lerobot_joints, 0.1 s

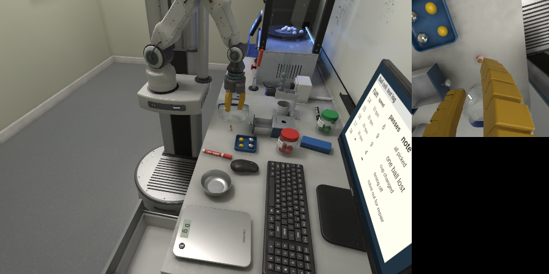R joints -78 31 121 28 78, 132 351 850, 0 -1 -100, 0 -100 1, 42. Torso joints 446. Camera 1029 416 1397, -76 -16 -63, -20 98 0
{"j1.pos": -78.2, "j2.pos": 31.5, "j3.pos": 121.0, "j4.pos": 27.9, "j5.pos": 78.2, "grip.pos": 42, "t1.pos": 446.1}

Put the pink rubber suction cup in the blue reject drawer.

{"j1.pos": -79.1, "j2.pos": 36.4, "j3.pos": 122.5, "j4.pos": 21.4, "j5.pos": 79.1, "grip.pos": 41, "t1.pos": 446.1}
